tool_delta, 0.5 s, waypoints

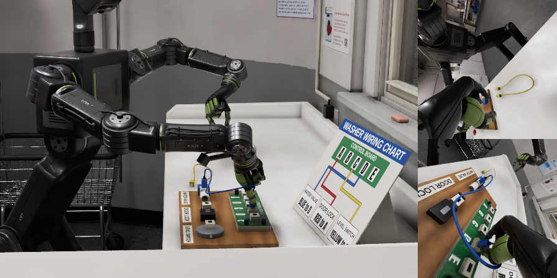R 118 550 1706, 32 95 2, -6 0 100, 4, tips 14 33 124, 16 59 125, 7 45 63, -10 43 56, -22 42 51. L 42 455 2258, 20 82 -54, 94 0 35, 17, tips 15 -24 125, 15 -70 126, 7 -43 74, -10 -40 66, -22 -39 59. Base. Camera 1478, 0 22 98, 100 0 0

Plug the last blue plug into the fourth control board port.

R503501507500500500496t506538481i508463479m500500500r500500500l501499501 L500500500500500500499t500501500i500500500m500500500r500500500l500500500 B500500500
